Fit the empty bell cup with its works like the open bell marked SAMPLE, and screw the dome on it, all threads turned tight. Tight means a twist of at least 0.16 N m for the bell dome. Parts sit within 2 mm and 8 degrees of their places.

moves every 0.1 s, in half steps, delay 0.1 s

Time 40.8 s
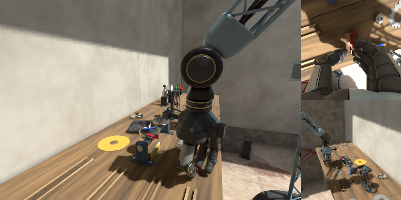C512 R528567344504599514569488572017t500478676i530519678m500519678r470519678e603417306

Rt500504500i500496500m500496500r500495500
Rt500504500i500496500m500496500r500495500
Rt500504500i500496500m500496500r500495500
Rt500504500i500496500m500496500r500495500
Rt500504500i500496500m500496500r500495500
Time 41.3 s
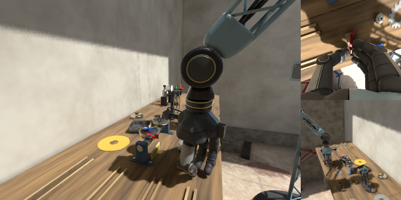C512 R528567344504599514569488572006t500484676i530513678m500513678r470513678e603417306

Rt500504500i500495500m500495500r500495500
Rt500499500m500501500
Rt500504498i500499499m500498498r500499499
Rt500508496i500499498m500495497r500498498
Rt500511495i500497498m500493497r500497498
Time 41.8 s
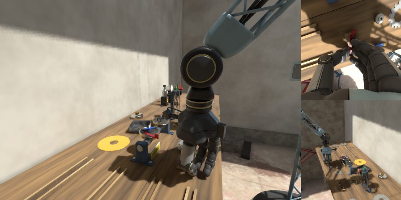C512 R528567344503599514569488572003t500486676i530508678m500512678r470507678e603417306

hold
Rt500508497m500492498
Rm500491497
hold
Rr500499500
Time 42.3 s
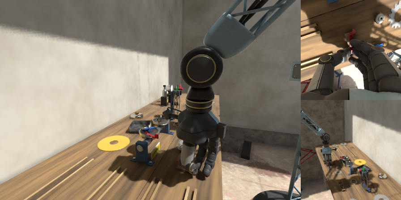C512 R528567344503599514569488572000t500489675i530506676m500513678r470504676e603417306

hold
R500498500
R500486500
R500470500e514484497
R499452503500502500500e521474499
R498436507e523464505
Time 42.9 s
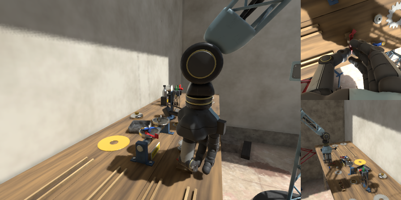C512 R528564344503599514569488572000t500489675i530505676m500513678r470503676e604415306

R493420522e522452515
R490412538e517450524
R481420566500502500500m500489496e498456537
R471436593e479468548
R465464610499502498500
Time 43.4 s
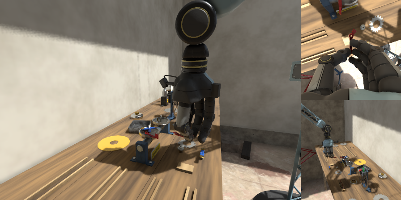C512 R526543353503599513570488571000t500489675i530505676m500513678r470503676e608403312

R464484613499504498500
R469498602
R475500590
R479500573503502501500
R482500557
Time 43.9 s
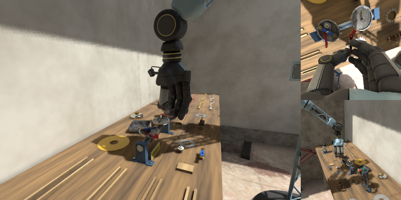C512 R517538381504599513571488569000t500489675i530505676m500513678r470503676e596402327

R487504536
R493506522
R498508511500500500500
R501510502
R500512500
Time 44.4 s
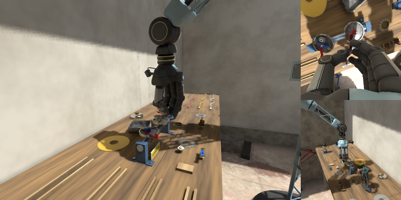C512 R514540391504599513572488568000t500489675i530505676m500513678r470503676e591404332

R500512500
hold
R501502502
hold
hold
